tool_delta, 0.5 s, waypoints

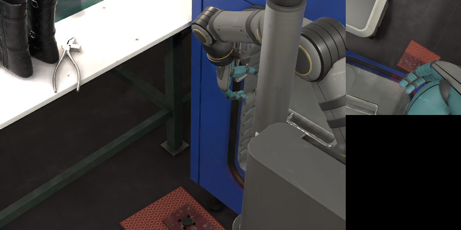R 167 849 1043, 79 52 32, -51 85 -13, 53, tips 13 7 104, 18 72 105, 3 72 105. Camera 1747, -1 67 74, 100 2 0

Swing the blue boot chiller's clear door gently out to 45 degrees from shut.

R413510498462499577501t500500500i500500500m500500500
